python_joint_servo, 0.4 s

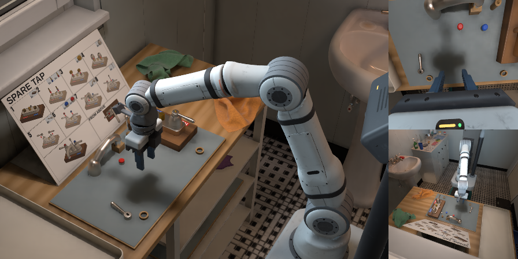R joints -14 19 98 0 63 12, 558 121 114, 0 0 -100, 3 -100 0, 42. Torso joints 296. Base. Camera -123 968 1215, 39 -63 -67, -84 -54 1
arm.servo_j([-0.239, 0.328, 1.714, 0.000, 1.095, 0.207])
arm.gripper.move(0.042)
torso.move(0.296)
base.move(0.000, 0.000, 0.000)

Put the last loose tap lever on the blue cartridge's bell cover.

arm.servo_j([-0.416, 0.384, 1.724, -0.001, 1.030, 0.376])
